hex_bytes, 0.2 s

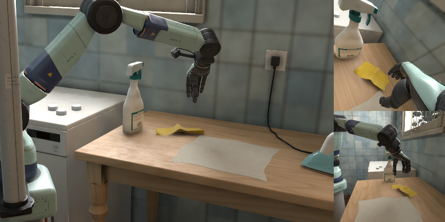R 108 326 1446, 0 100 0, -15 0 99, 65, tips 15 7 124, 21 87 125, 4 87 125, -12 87 122, -27 89 109. Camera 489, 1 26 97, 100 -4 0

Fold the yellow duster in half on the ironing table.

7A985E8CB8008008005BD7FD82C8008017DD8008008008007FF7D38008077DE7FD
